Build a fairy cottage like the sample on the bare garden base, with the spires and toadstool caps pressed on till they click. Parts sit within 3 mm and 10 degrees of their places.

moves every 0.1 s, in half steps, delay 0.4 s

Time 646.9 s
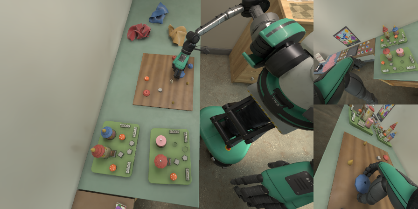C567 R531695383499600500443499418057t515510624i524582626m506581626r490540566l479539560e616624437 L562611241500600500592500540096t515512623i521394624m504394625r487393622l472396602e625613195

Rt501510499i499497499m500496499r500500497l500500497
Rl501500497
Rt501510500i499496500m500495500r500500497
R500502500i500496500r500500497l501501497
R500494500t501510500
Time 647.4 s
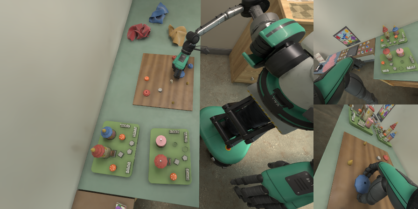C567 R531695383499600500443499418055t515510624i524580625m506579625r490540565l479539559e616624437 L562611241500600500592500540096t515512623i521394624m504394625r487393622l472396602e625613195

R500484500500500500500r500500497l500500498
R498466495t500510499m500495499r500501497l500500498
R498452486
R493438468
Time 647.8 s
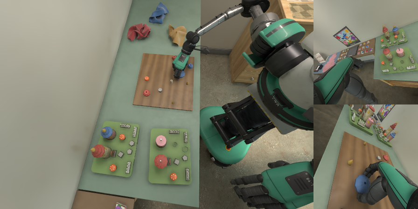C567 R531695383499600500443499418054t515511624i524579625m506579626r490540561l479540555e616624437 L562611241500600500592500540096t515512623i521394624m504394625r487393622l472396602e624613195

R487434449r500501498l500501498e473496503
R480436428e451496504
R475444417500502500500e433494501
R471454408r499501499l500501499e416490497
